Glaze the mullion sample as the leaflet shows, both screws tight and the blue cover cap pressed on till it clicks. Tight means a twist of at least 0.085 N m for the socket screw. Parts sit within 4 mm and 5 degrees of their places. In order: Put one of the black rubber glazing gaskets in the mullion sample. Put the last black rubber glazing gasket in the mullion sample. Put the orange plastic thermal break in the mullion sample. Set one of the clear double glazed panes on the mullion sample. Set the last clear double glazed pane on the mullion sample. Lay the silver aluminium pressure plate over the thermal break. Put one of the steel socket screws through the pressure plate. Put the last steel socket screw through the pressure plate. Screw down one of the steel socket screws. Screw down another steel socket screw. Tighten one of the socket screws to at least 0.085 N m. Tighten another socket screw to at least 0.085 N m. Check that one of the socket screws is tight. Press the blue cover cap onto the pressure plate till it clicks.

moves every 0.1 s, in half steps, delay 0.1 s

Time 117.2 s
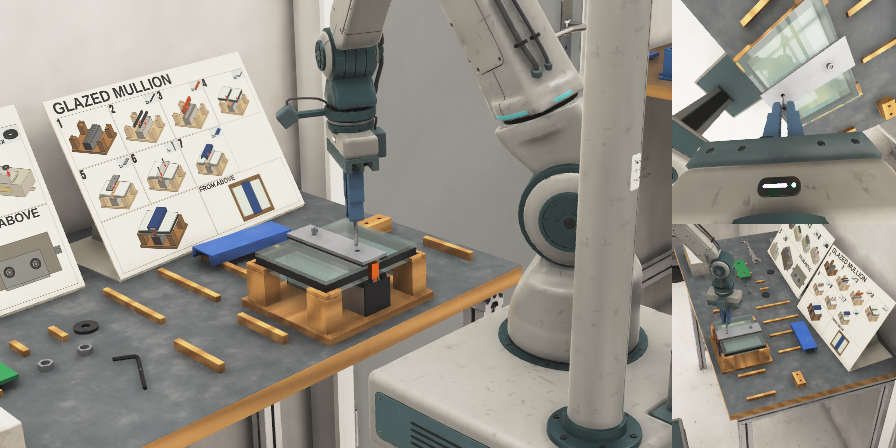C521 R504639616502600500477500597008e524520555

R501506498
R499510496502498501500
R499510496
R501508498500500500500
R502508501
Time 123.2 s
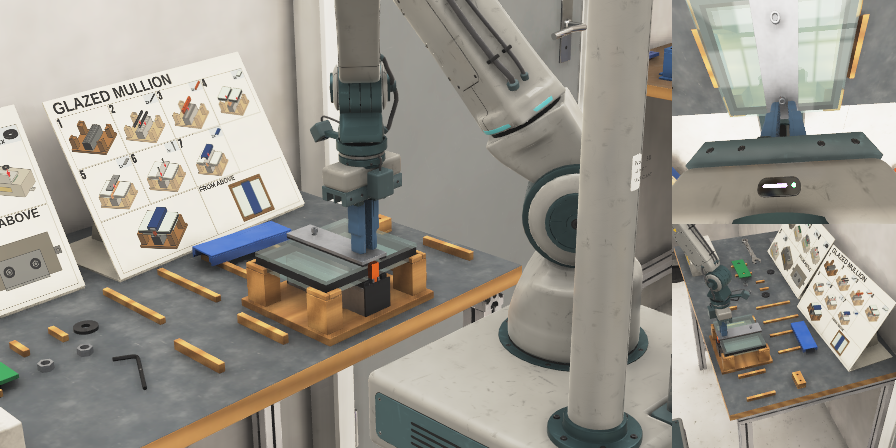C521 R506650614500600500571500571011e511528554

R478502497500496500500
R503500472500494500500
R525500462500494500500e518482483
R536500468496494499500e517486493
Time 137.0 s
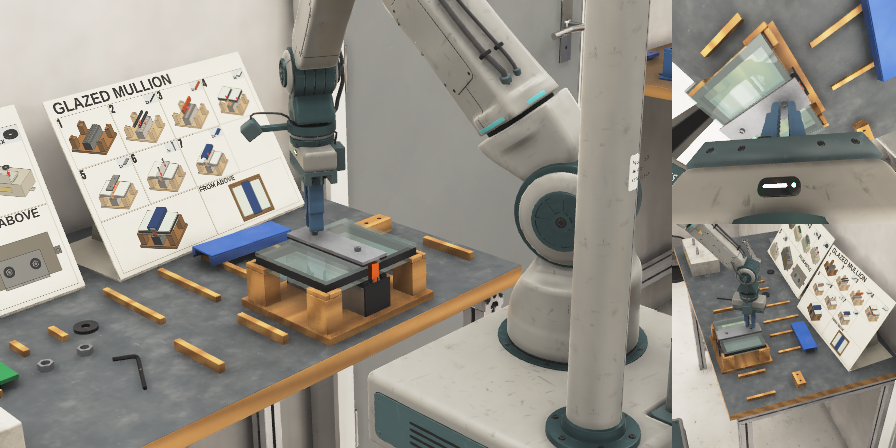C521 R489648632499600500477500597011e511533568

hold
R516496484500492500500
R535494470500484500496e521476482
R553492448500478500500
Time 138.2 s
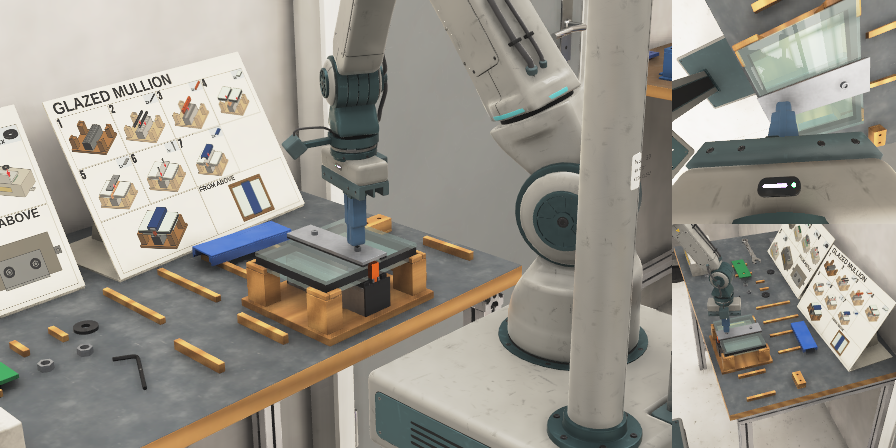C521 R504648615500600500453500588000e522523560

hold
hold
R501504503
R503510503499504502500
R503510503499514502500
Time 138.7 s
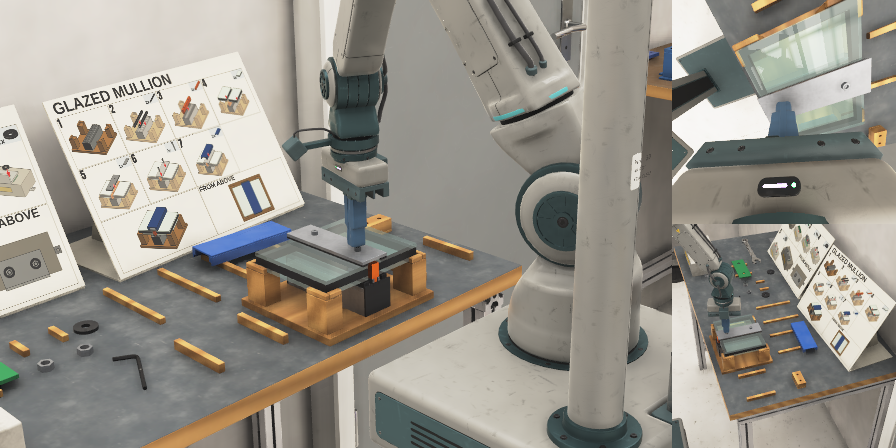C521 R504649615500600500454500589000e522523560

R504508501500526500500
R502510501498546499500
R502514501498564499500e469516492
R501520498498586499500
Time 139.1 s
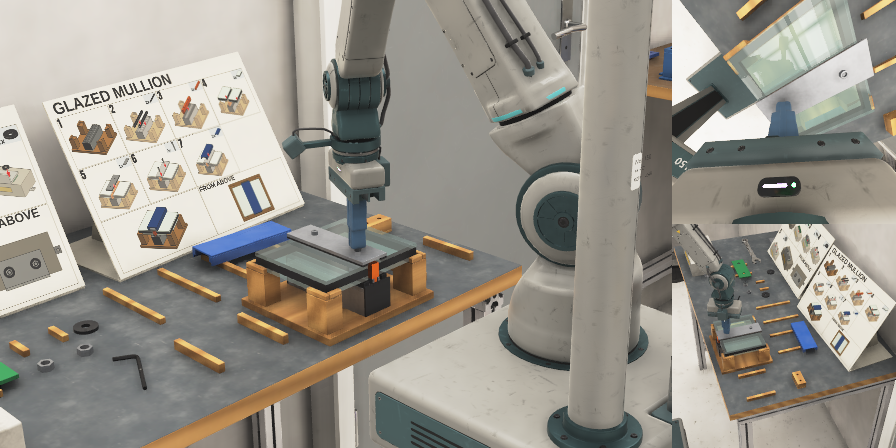C521 R504649616499600500476500597000e521524561

R501524496499604497500
R499526496499614497500
R499528496499614497500e448530485
R499530496498614499500e446534484
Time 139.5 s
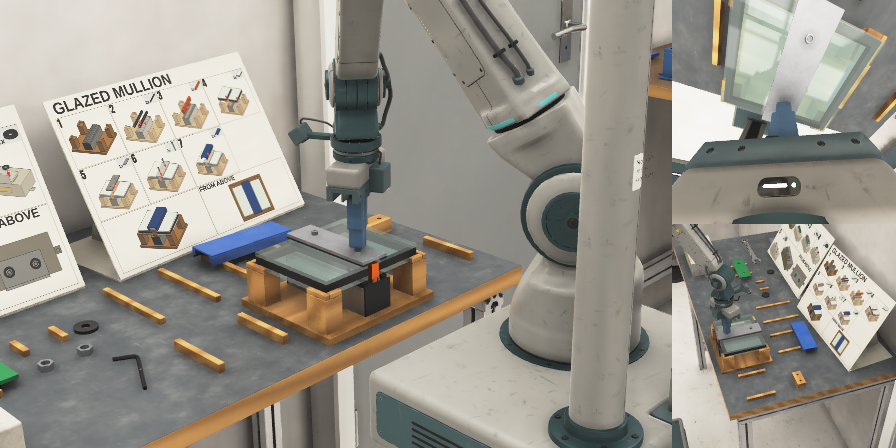C521 R505649616499600501546500589000e514526557

R497530495498614499500e446536484
R497532495496614499500e448538485
R497532495496614499500e448540485
R496532494498616499500e448542485
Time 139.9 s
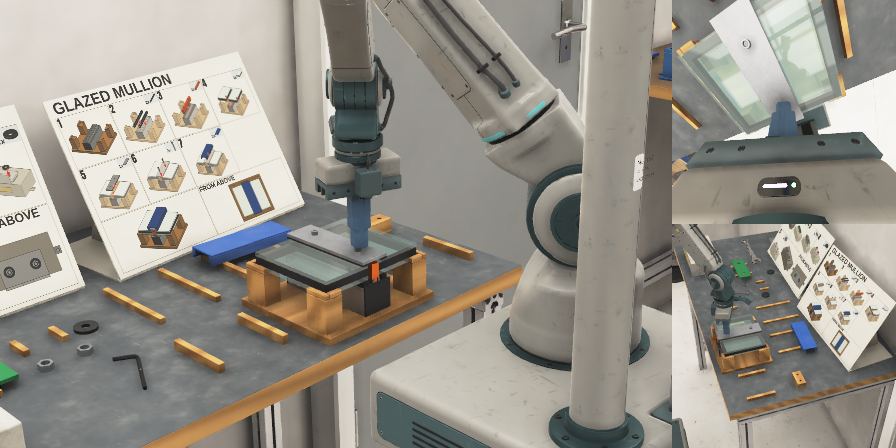C521 R505649616500600500596500529000e506531552

R496532494498608499500e450542486
R496532494498570499500e464532494
R493532496498528499500
hold
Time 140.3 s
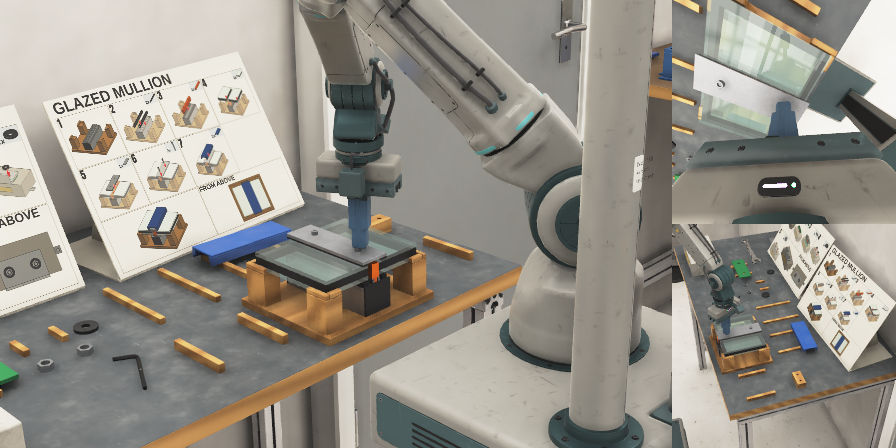C521 R505649616500600500595500469000e499536548

hold
R493522496
R493512496
R493504496
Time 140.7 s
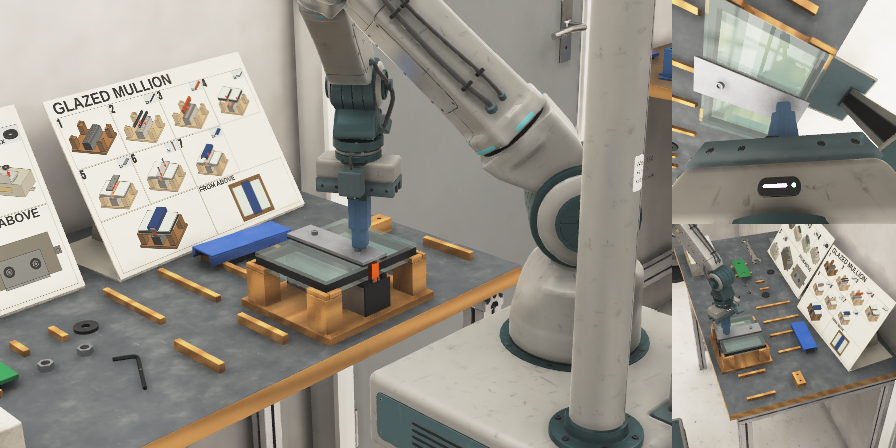C521 R505649616500600500595500469000e499536548

R492496497500496500500
R492494497499480502500
R500496500499458502500
R502498501500426500500e525478514
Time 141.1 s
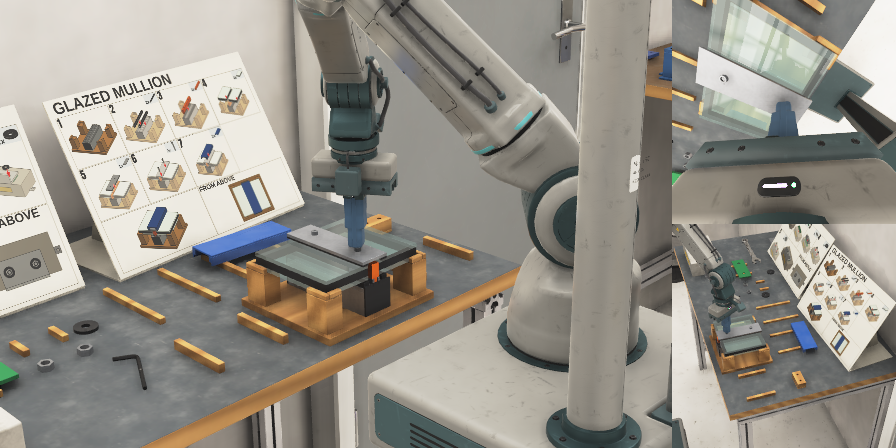C521 R504649615500600500597500478000e499535547

R500498500500402500500
R499500497500388500500
R502500501499386502500e541474524
R500500500500384500500
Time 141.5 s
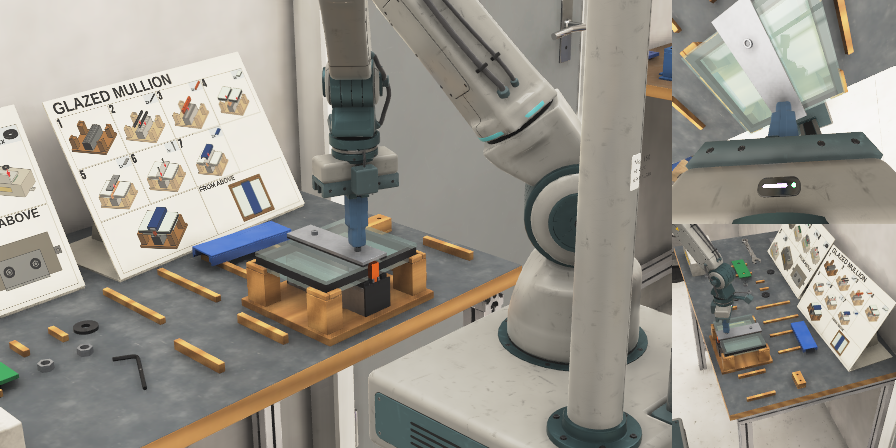C521 R504649615500600500589500545000e506530551

R498500499500384500500
R498500499500384500500
R499500502501386503500e535484522
R498500499501394503500
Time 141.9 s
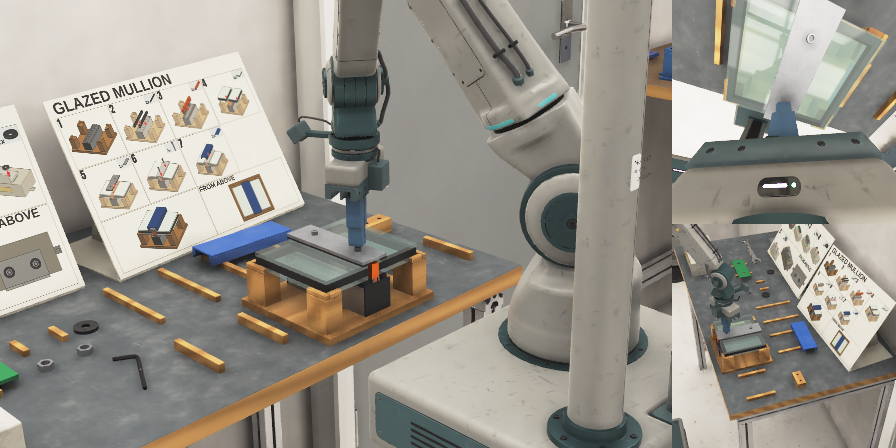C521 R504648616500600499528500596000e515526556

R498500499500406500500
R502500501500428500500
R501500503500448500500
R500500500500466500500
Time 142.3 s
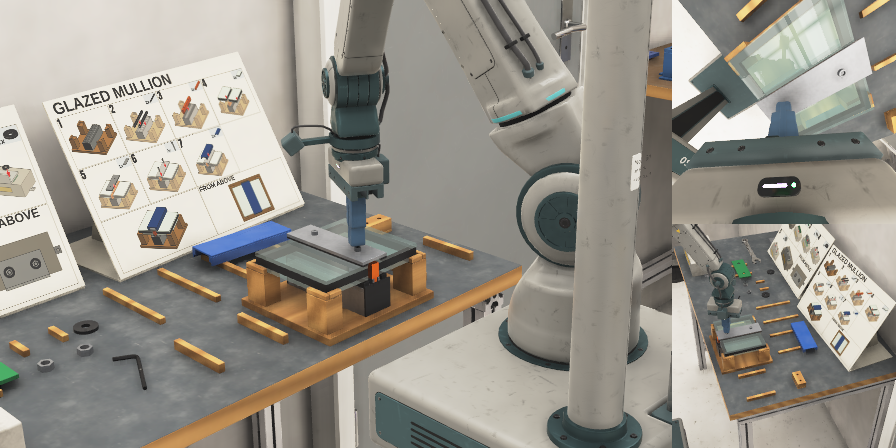C521 R504649616500600500468500595000e520524560

R500500500500476500500
R500500500500488500500
R501500498500494500500
hold
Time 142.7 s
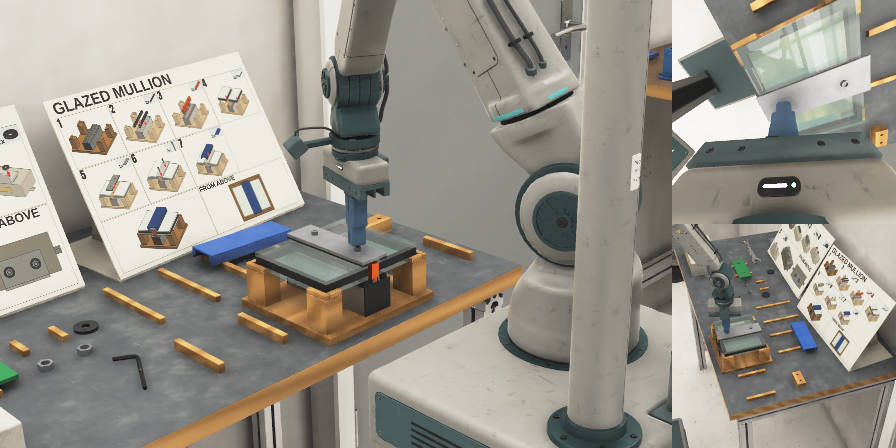C521 R504648616500600500454500589000e522523561

hold
hold
R500504500
R500508500500504500500
R500510500500514500500
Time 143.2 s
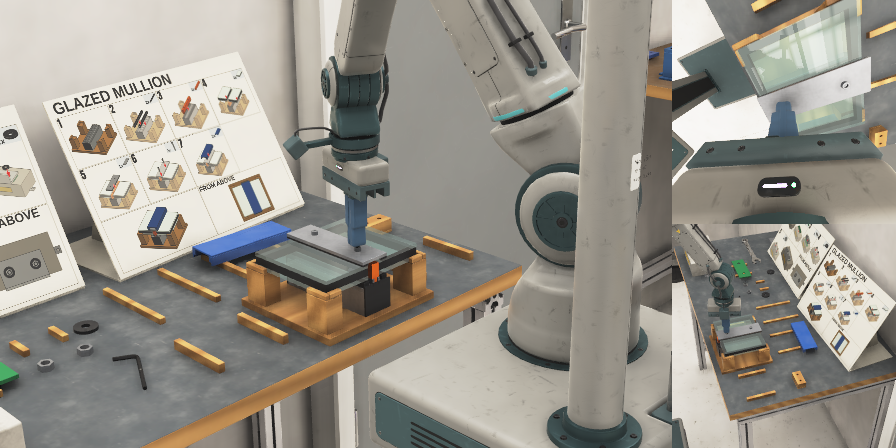C521 R504649615500600500454500589000e522523561

R502510501500526500500
R502512501500544500500e477510492
R502514501501564498500
R503518499501588498500
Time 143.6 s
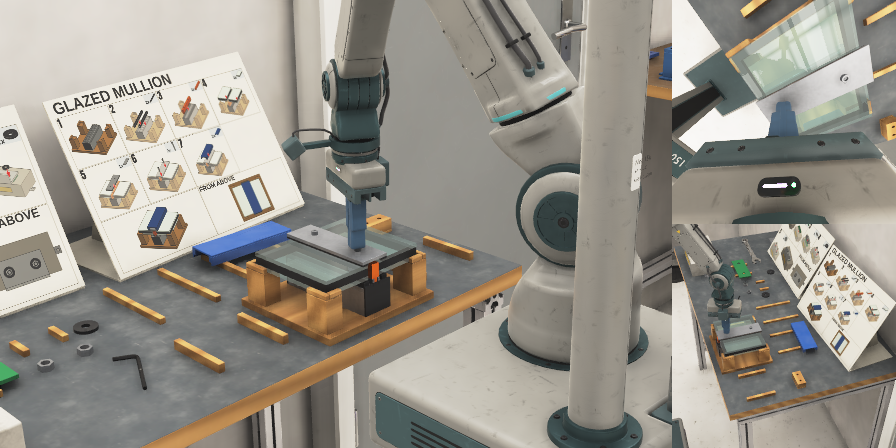C521 R504649616499600500470500595000e520524560

R503522499498604499500
R501524496498612499500e453526489
R499528496498614499500e448530485
R497530495498616499500e446534484
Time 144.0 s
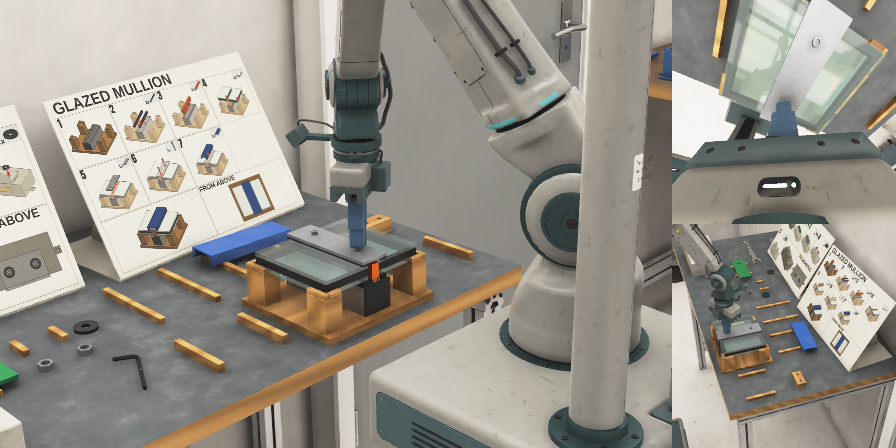C521 R505649616500600500536500593000e514527557

R496532494498616499500e448536485
R496532494498614499500e446538484
R494532494498614499500
R492532493498614499500
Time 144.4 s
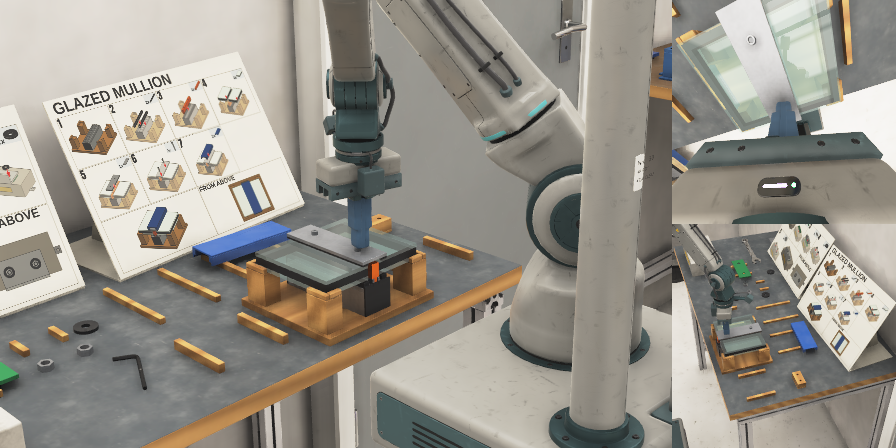C521 R505649616500600500592500538000e505531552

R490532492498608499500
R489532494500570500500e461534489
hold
R489532496500506500500
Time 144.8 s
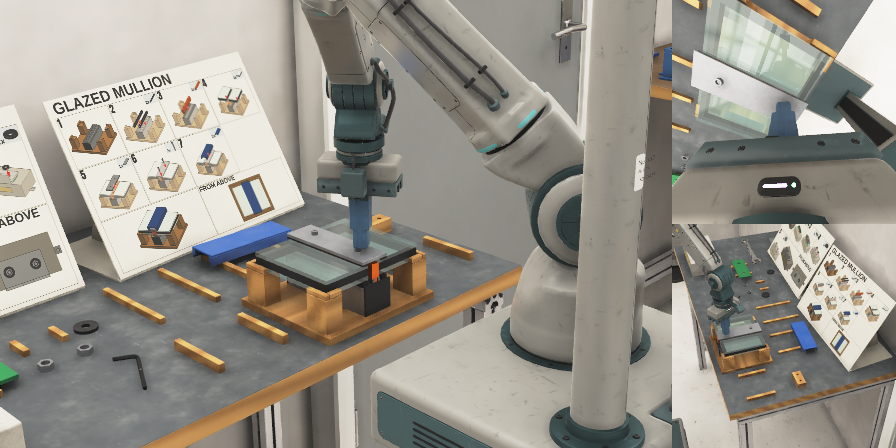C521 R506649616500600500596500471000e499536548

hold
hold
R489524496
R489514496
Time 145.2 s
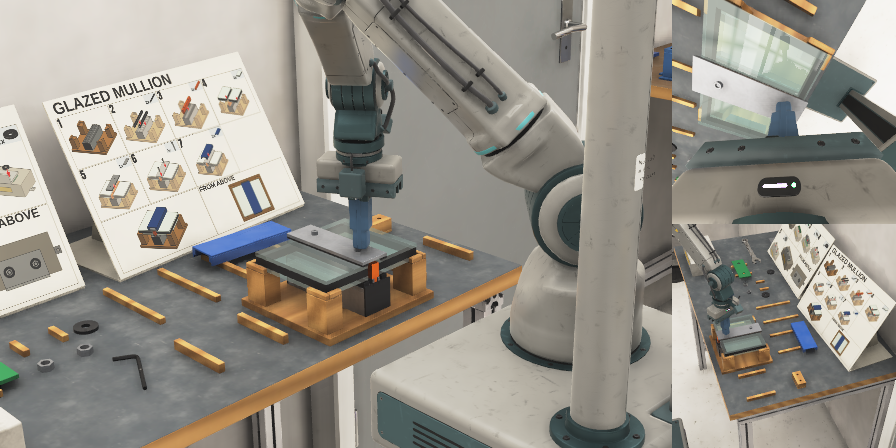C521 R506649616500600501595500469000e498537547

R489506494497500501500
R489498496497496501500
R487494502499480502500
R488490511499460502500
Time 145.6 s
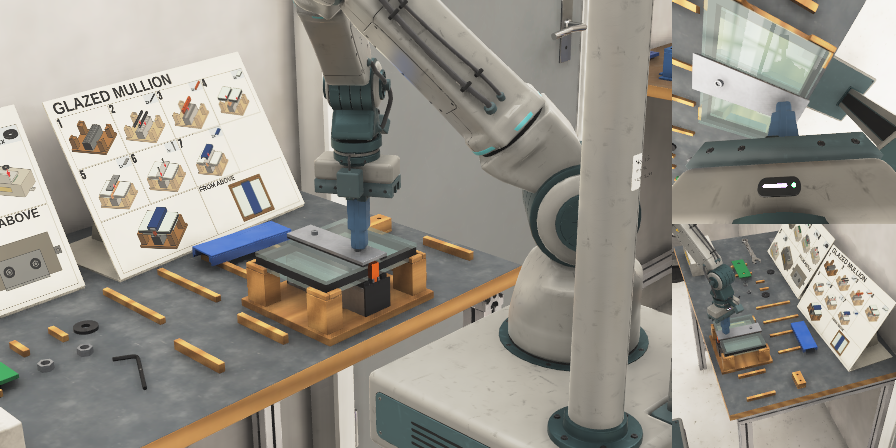C521 R505649615501600500595499470000e498536546

R484490522499428502500
R476494528500402500500e521488532
R474498529500388500500e520490534
R472500527500384500500e520492536
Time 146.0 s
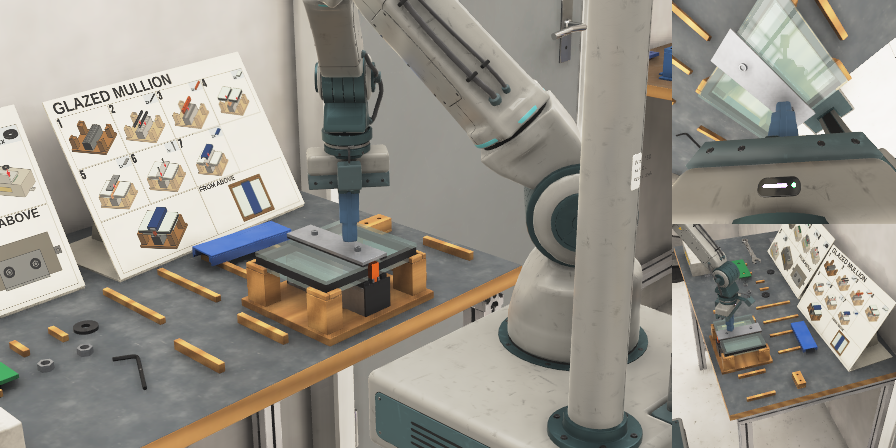C521 R501648619500600500599500516000e502533550

R472498529500382500500e524492537
R471498530500382500500e522494537
R471502530499384502500e518500540
R471504530499386502500e517502539
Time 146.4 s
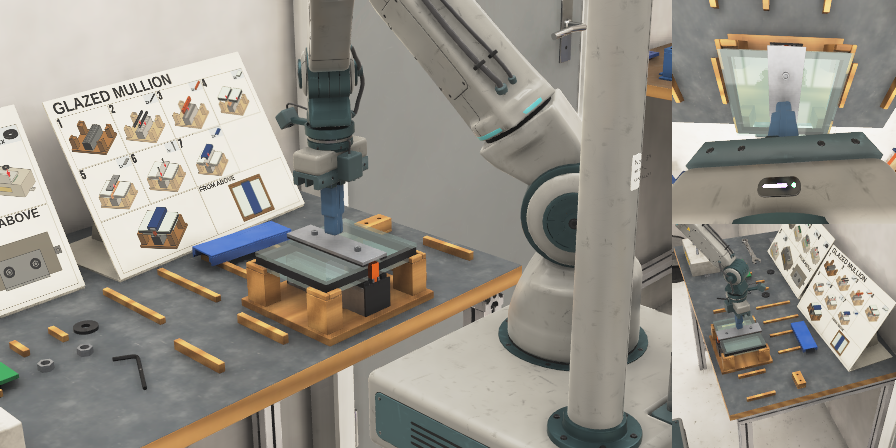C521 R495647625501600500555500583000e506532558

R474502527502394501500e516502535
R478500522502408501500e513500530
R485502514500428500500e511500523
R491504510500448500500e509502518
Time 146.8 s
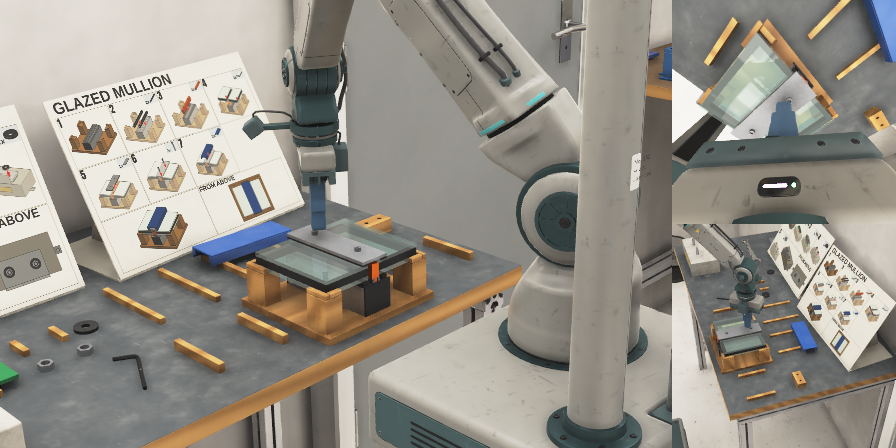C521 R490648630500600500484500599000e510533565

R496504505500464500500e507502511
R499504502500478500500
R501504498500488500500
R501502498500494500500
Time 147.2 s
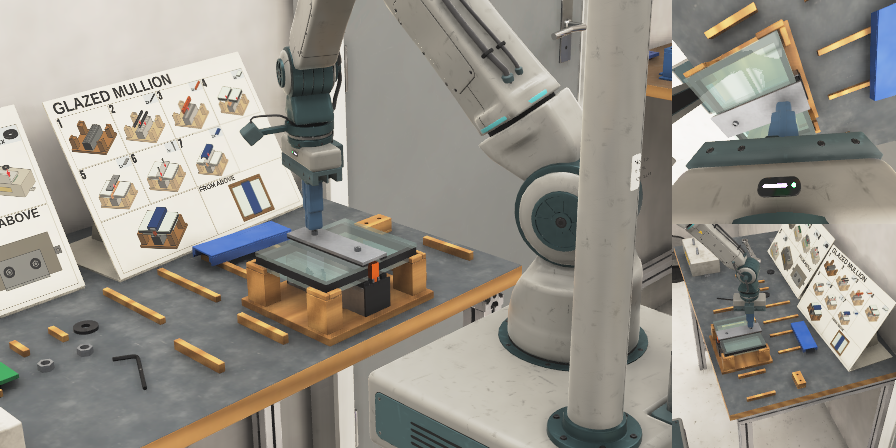C521 R489648632500600500456500590000e511533568

hold
hold
hold
R499504502499502502500
R501508503501504503500
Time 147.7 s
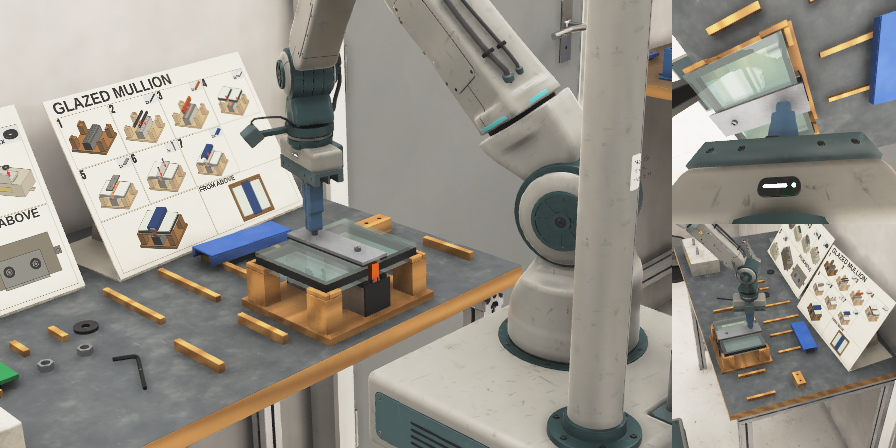C521 R489649631500600500453500588000e511533568

R501510503502514501500
R498508499500526500500
R498512499498544499500
R496516499498564499500
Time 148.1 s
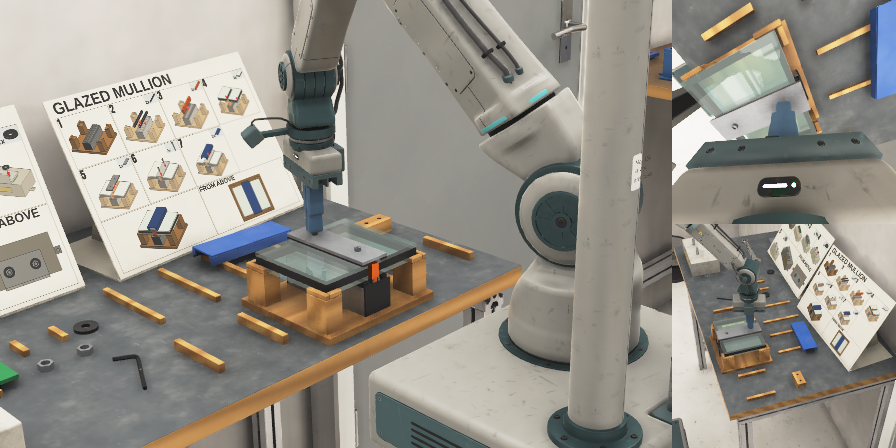C521 R489649632499600501462499593000e511533568

R496520499500586500500e463522484
R494524498500604500500e456528481
R494528498498612499500e454532481
R494530498498614499500e455534483
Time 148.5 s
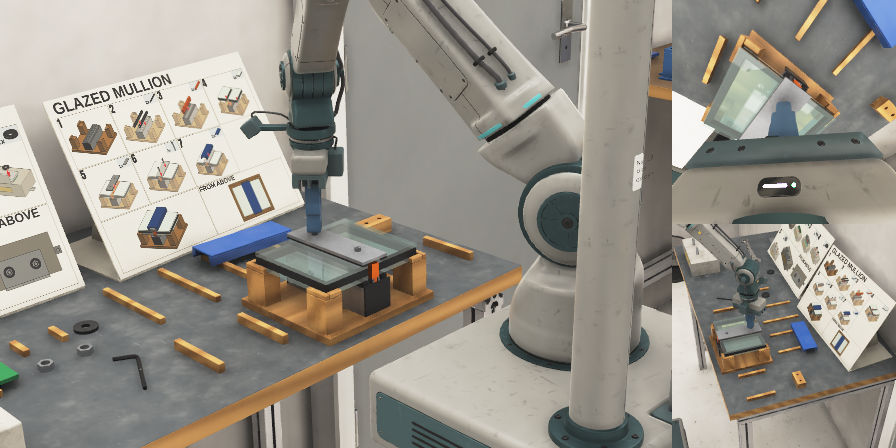C521 R489649632499600501518499598000e505536565

R494532498498614499500e455538483
R495534496498614499500e454540485
R495534496497614501500e456540486
R495534496497614501500e458540486
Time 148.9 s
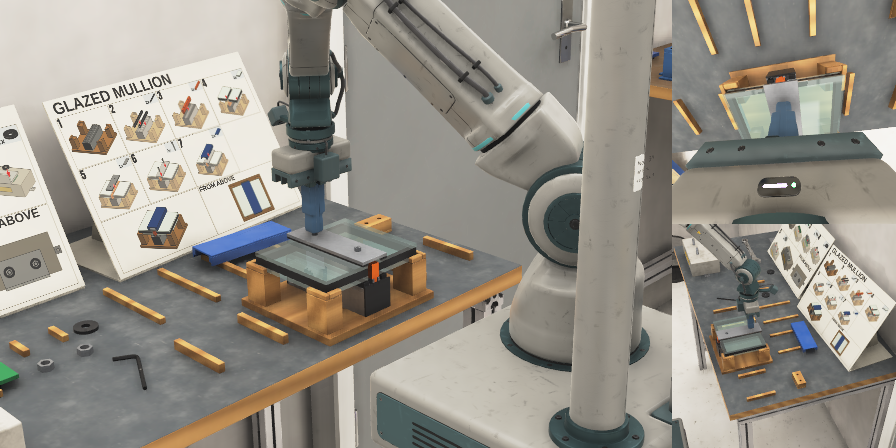C521 R489649632500600501583500556000e498541560

R495534496498614499500e459544484
R494532498498606499500e460544487
R492532497498568499500
R492532497498528499500
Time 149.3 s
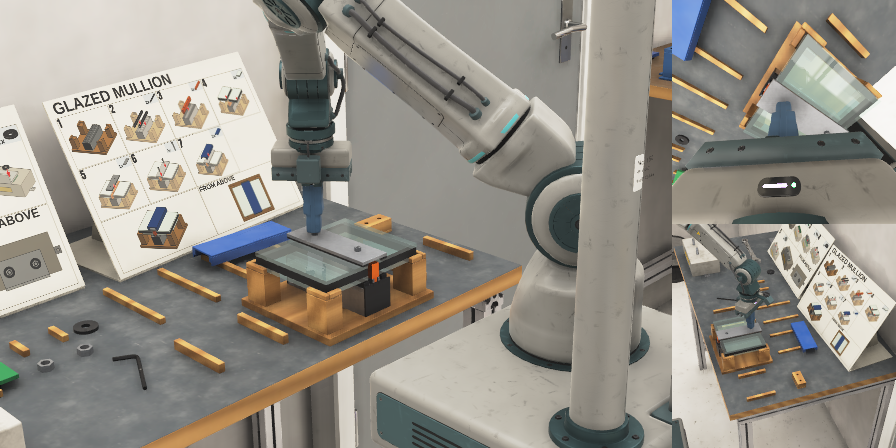C521 R489649632500600501598501481000e491546556

hold
hold
R492522497
R492514497
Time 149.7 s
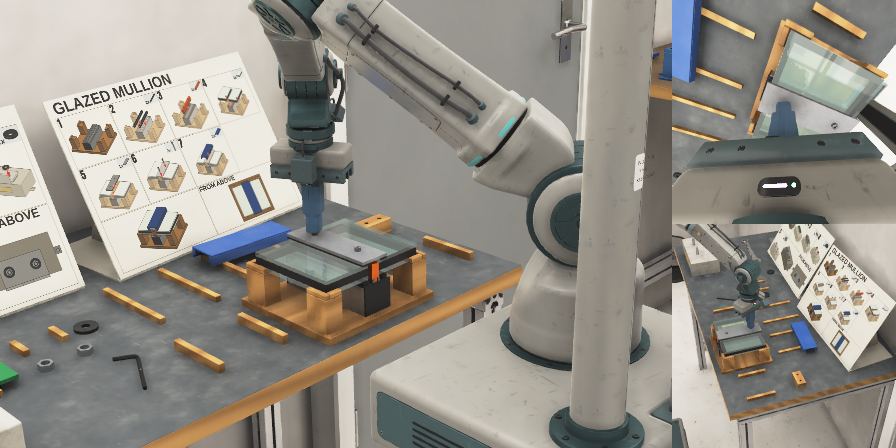C521 R489649632500600501595500469000e490548555

R492504497
R492496499499496502500
R492494499499480502500
R500494500500458500514
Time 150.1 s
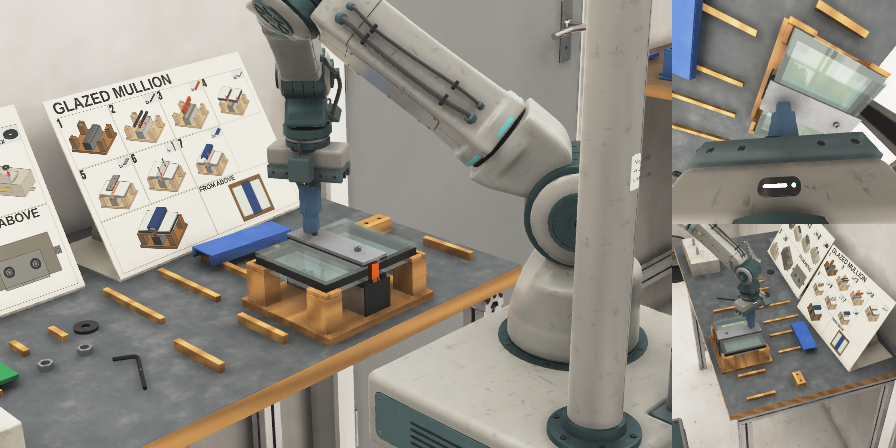C521 R488649632500600500596500471000e491547555

R504500499500426500506e521480513
R502502501500402500495
R502500501500388500500
R502498501500384500505e535472522
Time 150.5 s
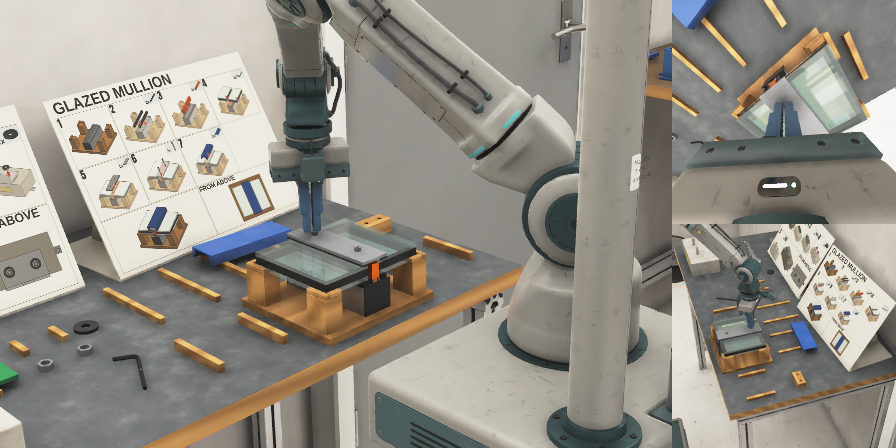C521 R488649632500600500597500526005e495543557

R504500499500384500500
R503502499500384500500
R502500501500384500500e535478522
R502498501500386500503
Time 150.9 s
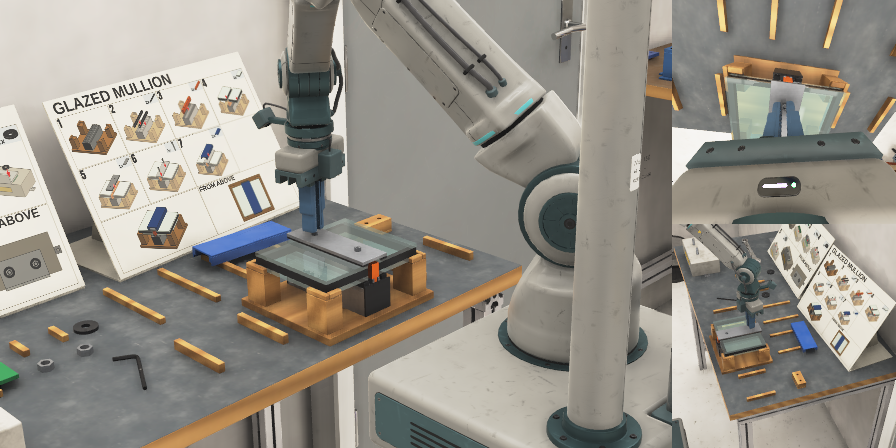C521 R488649632500600500546500589007e502537563

R500500500502394501500
R500500500502406501500e526486517
R500500500500428500500
R500500500500448500500
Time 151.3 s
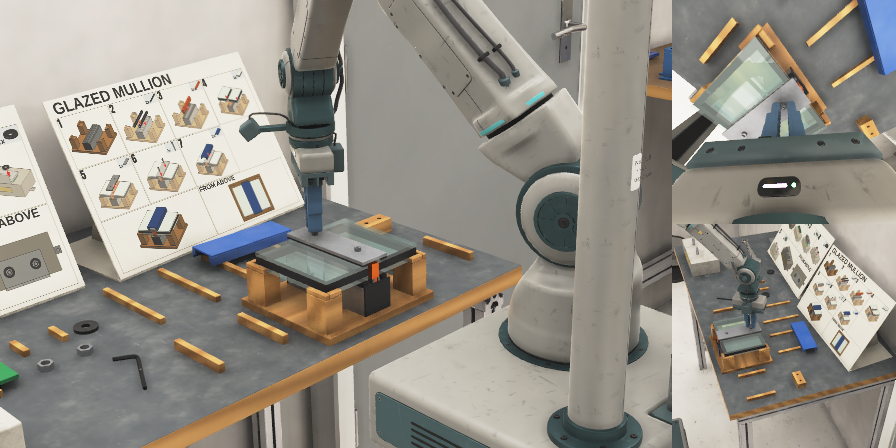C521 R489649632500600501477499597010e509534567

R502500501500466500500
R503500499500478500500
R501500498500486500500
R500502500
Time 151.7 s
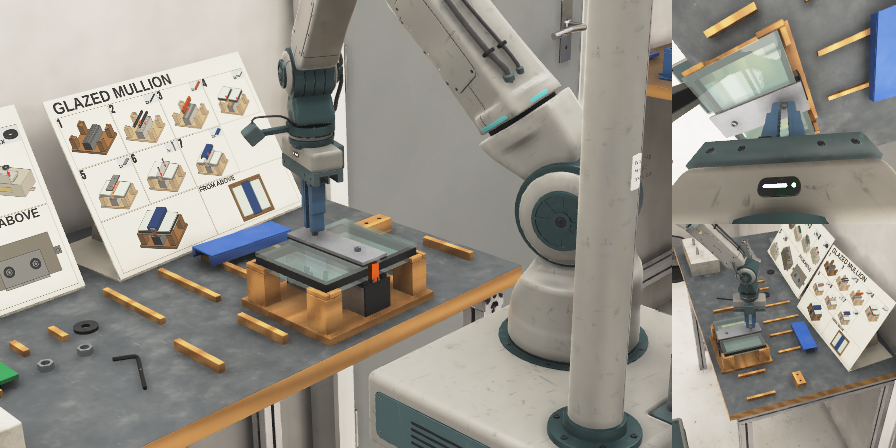C521 R489649632500600500455500589010e511533568

R500502500500498500500
hold
hold
hold
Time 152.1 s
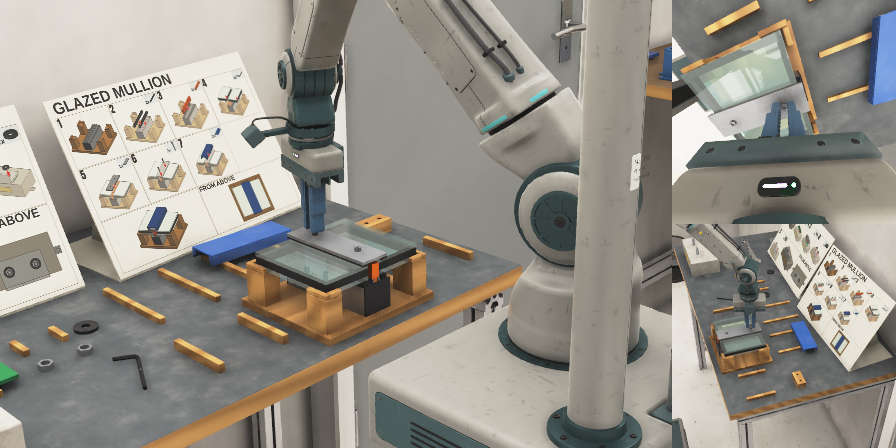C521 R489649632500600500453500588010e512533569

R500500500500500500490
hold
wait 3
R499502502500502500500
R499504502500504500500
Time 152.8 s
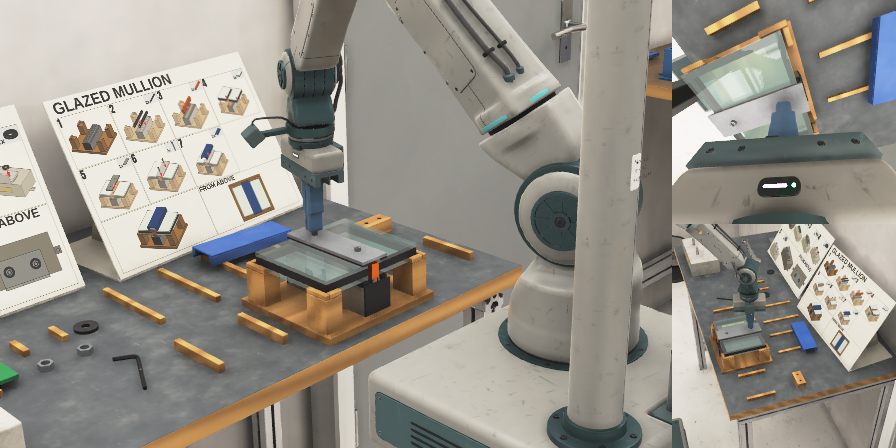C521 R489649632500600500453500588000e512533569

R500508500500514500500
R500508500500526500500
R501510498498544499500
R499514497498564499500e470518488
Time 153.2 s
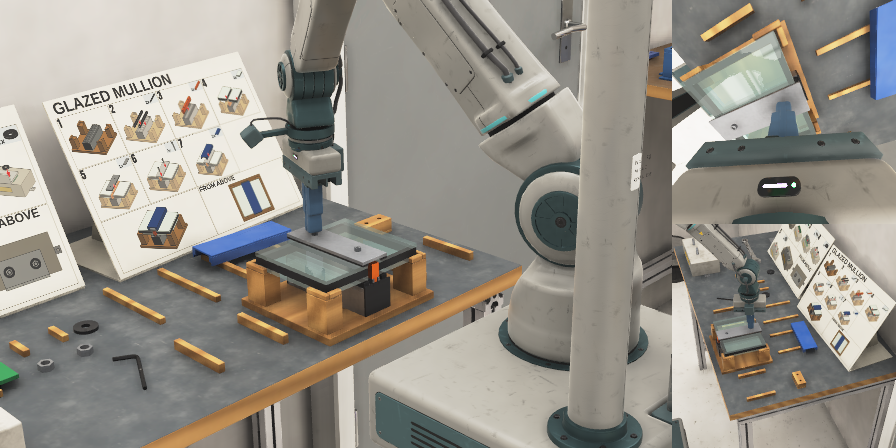C521 R489649632499600501462499592000e511533569

R499518497498588499500
R497522497499604497500
R497524495498612499500
R497526495498614499500e456532479
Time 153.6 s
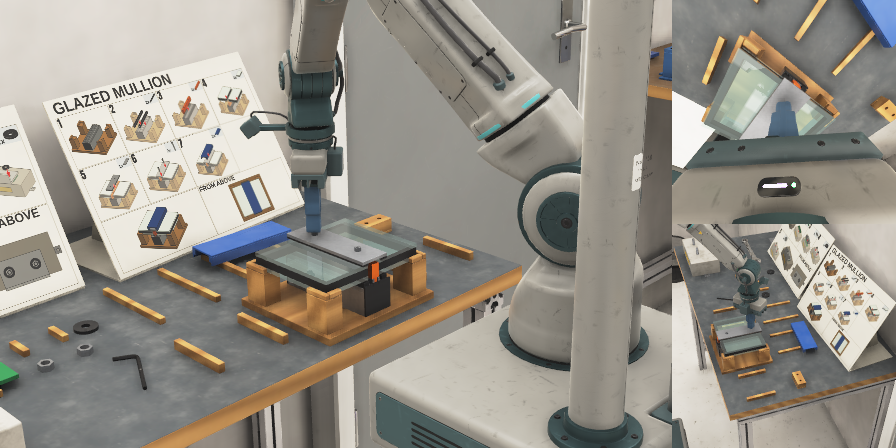C521 R489649632500600500518500598000e505536565

R497528495498614499500e454536481
R497530495498614499500e454540481
R497530495498614499500e457540484
R497530495498614499500e457542484
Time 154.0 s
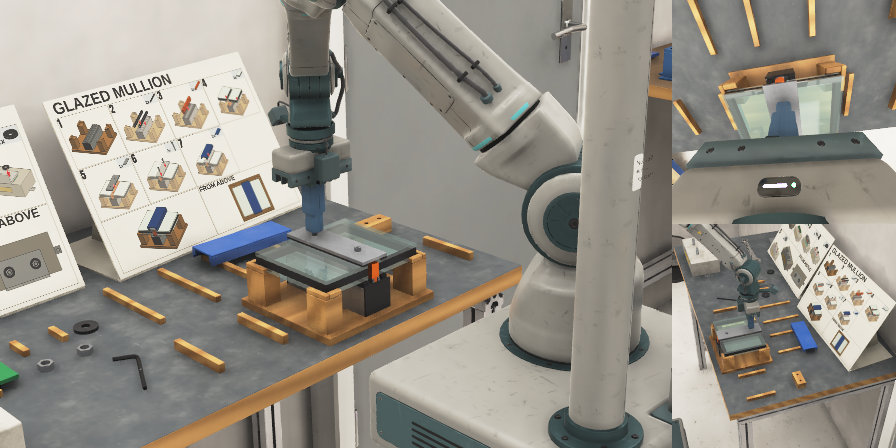C521 R489649632500600501583500556000e498541560

R496530494498614499500e459542484
R496530494498608499500e461542485
R493530496498570499500
R491530495498530499500
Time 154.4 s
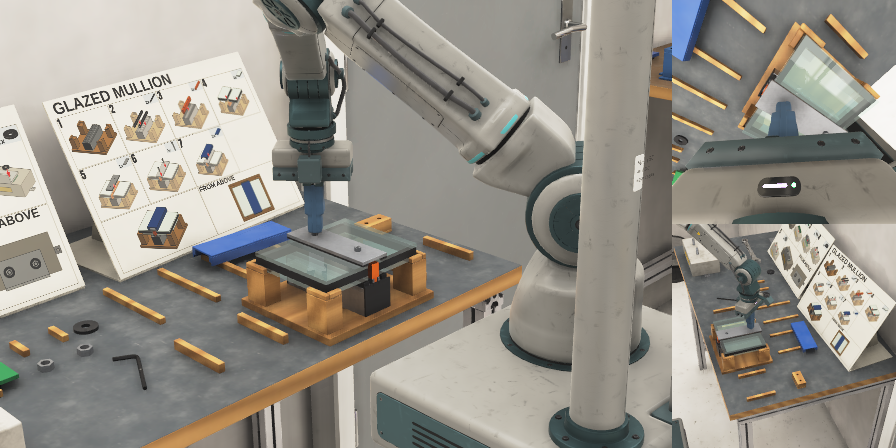C521 R489649632500600501598500481000e491547556

hold
hold
R491520495
R491510495
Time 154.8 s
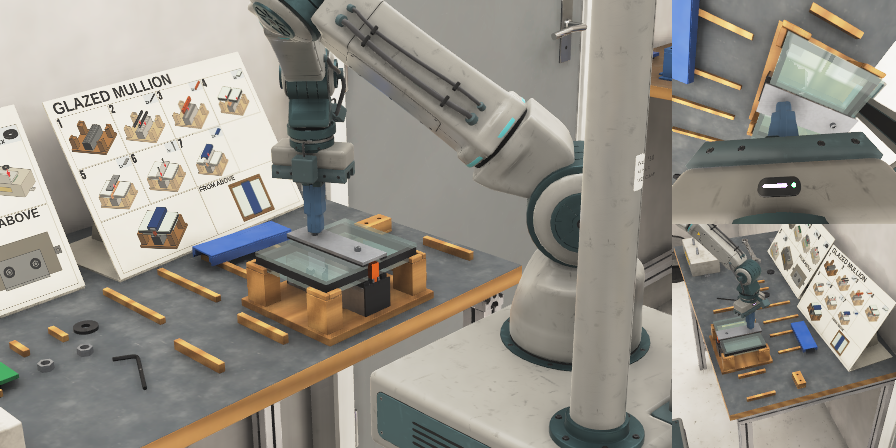C521 R490649632501600500595500468000e490548555

R491502497
R491494497499496502500
R494494498499480502500
R502496501499458502514
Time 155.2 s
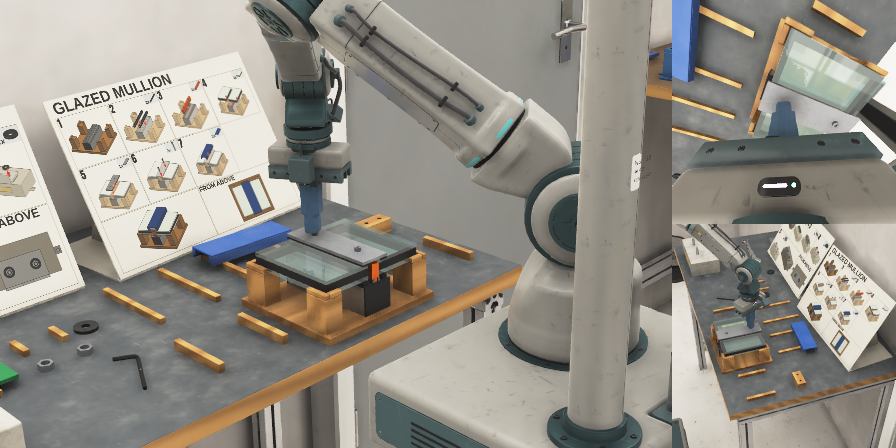C521 R488649631501600500595499469000e490547555

R504500501500426500506e520480515
R502500501500400500500
R502498501500388500505e533472521
R501498503500386500506
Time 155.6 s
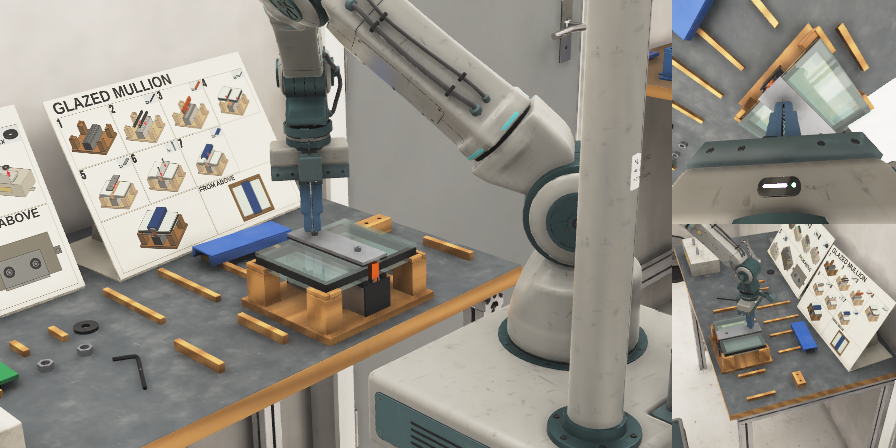C521 R488649631500600500599500516002e495543557

R501500503500384500500
R500500500500384500503e534478524
R500500500500384500500
R501500498500386500500
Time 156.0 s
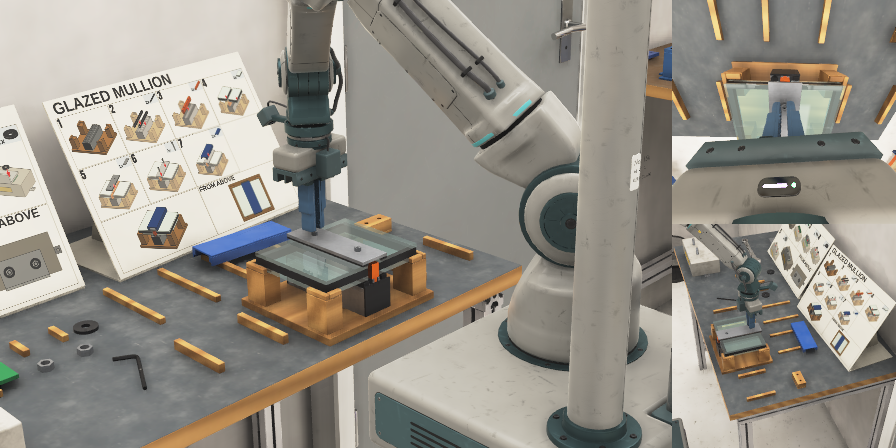C521 R489648632500600500556500583008e502538562

R502500501500394500500e530482523
R504500501500406500503
R502500501500426500500
R500500500500448500500
